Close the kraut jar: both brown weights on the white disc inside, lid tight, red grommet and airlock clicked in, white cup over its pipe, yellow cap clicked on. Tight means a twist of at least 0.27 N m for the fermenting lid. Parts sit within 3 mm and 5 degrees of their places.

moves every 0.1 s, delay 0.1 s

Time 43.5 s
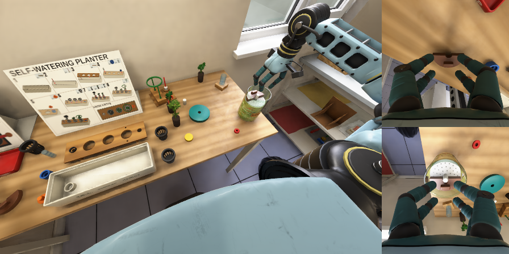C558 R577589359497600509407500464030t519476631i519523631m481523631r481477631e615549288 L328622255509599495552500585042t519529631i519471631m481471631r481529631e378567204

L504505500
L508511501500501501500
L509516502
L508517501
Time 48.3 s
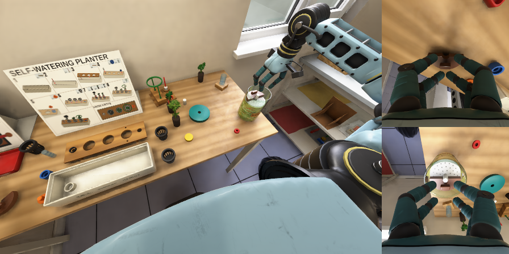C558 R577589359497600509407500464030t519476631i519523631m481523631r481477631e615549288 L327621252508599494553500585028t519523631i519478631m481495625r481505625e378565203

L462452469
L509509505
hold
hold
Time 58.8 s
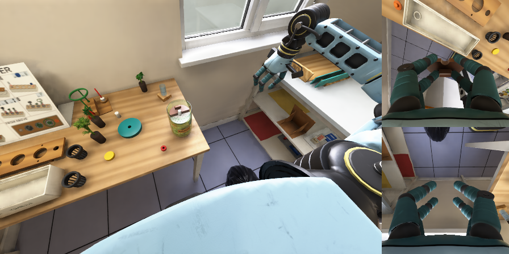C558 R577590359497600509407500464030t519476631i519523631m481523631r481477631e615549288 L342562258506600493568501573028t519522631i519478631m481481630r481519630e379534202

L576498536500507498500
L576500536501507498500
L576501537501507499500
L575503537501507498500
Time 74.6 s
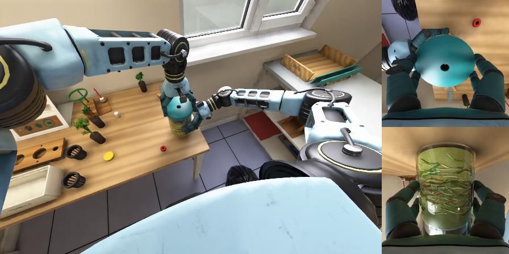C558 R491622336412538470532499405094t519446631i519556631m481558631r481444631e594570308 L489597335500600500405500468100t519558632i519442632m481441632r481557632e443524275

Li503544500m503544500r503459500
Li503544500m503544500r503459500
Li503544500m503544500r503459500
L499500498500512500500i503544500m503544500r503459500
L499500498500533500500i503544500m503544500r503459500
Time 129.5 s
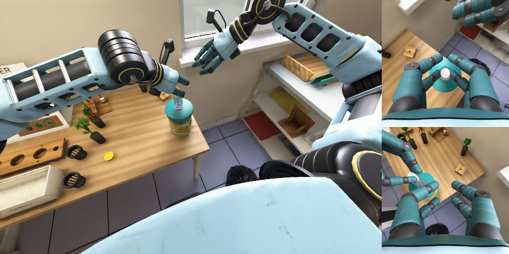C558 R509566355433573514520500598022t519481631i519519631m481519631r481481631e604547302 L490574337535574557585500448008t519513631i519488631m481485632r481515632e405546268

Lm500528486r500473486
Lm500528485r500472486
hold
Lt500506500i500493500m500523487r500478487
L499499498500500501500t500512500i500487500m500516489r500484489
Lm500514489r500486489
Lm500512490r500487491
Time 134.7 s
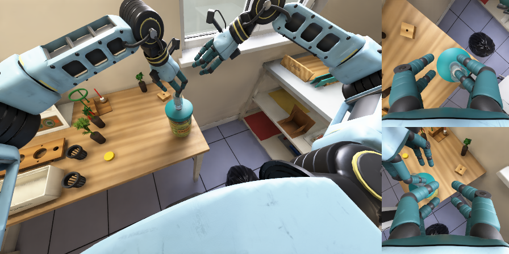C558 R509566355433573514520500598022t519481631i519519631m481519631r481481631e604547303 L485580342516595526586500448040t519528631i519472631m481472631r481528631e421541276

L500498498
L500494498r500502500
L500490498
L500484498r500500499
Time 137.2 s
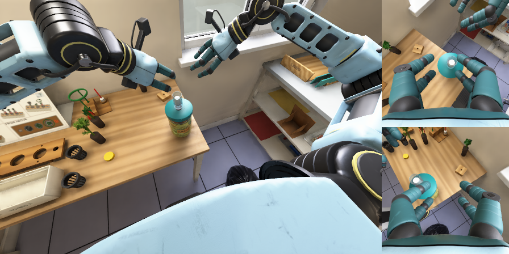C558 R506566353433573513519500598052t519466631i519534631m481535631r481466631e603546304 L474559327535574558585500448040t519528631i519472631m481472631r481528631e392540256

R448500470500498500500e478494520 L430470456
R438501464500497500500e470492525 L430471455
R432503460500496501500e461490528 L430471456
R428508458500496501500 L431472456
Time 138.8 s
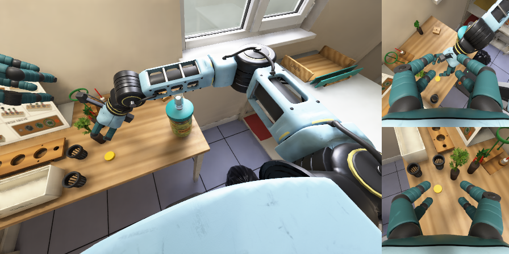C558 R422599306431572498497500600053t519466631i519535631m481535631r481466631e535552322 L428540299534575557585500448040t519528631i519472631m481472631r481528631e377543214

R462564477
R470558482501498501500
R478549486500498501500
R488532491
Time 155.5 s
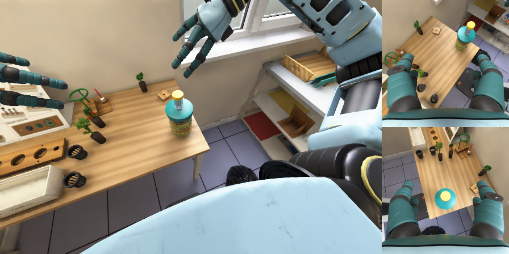C558 R495546335429570496494500600112t519434631i519566631m481566631r481434631e597540309 L428540299535575557585500448112t519567631i519434631m481434631r481567631e376542214

hold
hold
hold
hold
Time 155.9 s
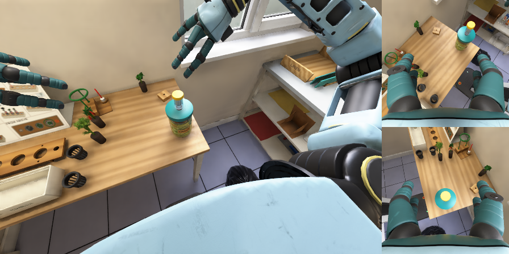C558 R495546335429570496494500600112t519434631i519566631m481566631r481434631e597540309 L428540299535575557585500448112t519567631i519434631m481434631r481567631e376542214

done
